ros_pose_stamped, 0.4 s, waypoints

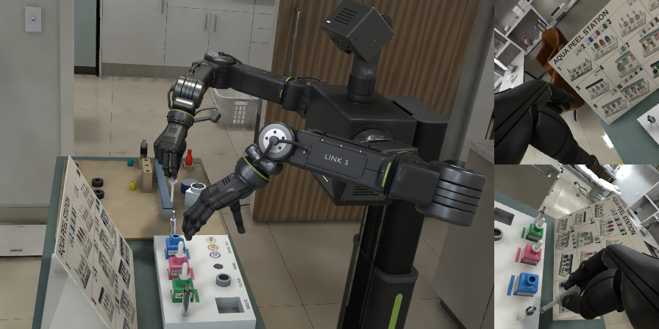R 478 -40 226, -1 3 -100, 52 85 2, 4, tips 13 29 104, 20 47 106, 5 46 105, -9 35 48, -18 34 44. L 453 344 290, 0 0 -100, -100 0 0, 81, tips 13 10 103, 18 -89 104, 3 -90 105, -11 -90 102, -24 -88 86. Base. Camera 678 1288 836, -25 -88 -39, -97 23 11
right_pose: {position: {x: 0.4779, y: -0.0396, z: 0.2255}, orientation: {x: -0.273, y: -0.962, z: -0.013, w: 0.007}}
right_gripper: {position: 0.0044}
right_thumb: {thumb_x: 0.0131, thumb_y: 0.0292, thumb_z: 0.1044}
right_index: {index_x: 0.0200, index_y: 0.0466, index_z: 0.1059}
right_middle: {middle_x: 0.0053, middle_y: 0.0457, middle_z: 0.1053}
right_ring: {ring_x: -0.0085, ring_y: 0.0353, ring_z: 0.0480}
right_little: {little_x: -0.0182, little_y: 0.0344, little_z: 0.0438}
left_pose: {position: {x: 0.4533, y: 0.3439, z: 0.2895}, orientation: {x: 0.707, y: -0.707, z: -0.001, w: 0.001}}
left_gripper: {position: 0.0806}
left_thumb: {thumb_x: 0.0126, thumb_y: 0.0103, thumb_z: 0.1033}
left_index: {index_x: 0.0177, index_y: -0.0890, index_z: 0.1043}
left_middle: {middle_x: 0.0033, middle_y: -0.0895, middle_z: 0.1053}
left_ring: {ring_x: -0.0106, ring_y: -0.0901, ring_z: 0.1021}
left_little: {little_x: -0.0237, little_y: -0.0879, little_z: 0.0857}
base: {forward: 0.0000, left: 0.0000, turn_left: 0.000}

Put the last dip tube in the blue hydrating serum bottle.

right_pose: {position: {x: 0.4721, y: 0.0317, z: 0.1975}, orientation: {x: -0.272, y: -0.962, z: -0.020, w: 0.009}}
right_gripper: {position: 0.0000}
right_thumb: {thumb_x: 0.0138, thumb_y: 0.0371, thumb_z: 0.1020}
right_index: {index_x: 0.0187, index_y: 0.0415, index_z: 0.1035}
right_middle: {middle_x: 0.0050, middle_y: 0.0423, middle_z: 0.1035}
right_ring: {ring_x: -0.0088, ring_y: 0.0347, ring_z: 0.0484}
right_little: {little_x: -0.0175, little_y: 0.0335, little_z: 0.0448}
left_pose: {position: {x: 0.4533, y: 0.3439, z: 0.2895}, orientation: {x: 0.707, y: -0.707, z: 0.000, w: 0.001}}
base: {forward: 0.0000, left: -0.0002, turn_left: -0.001}
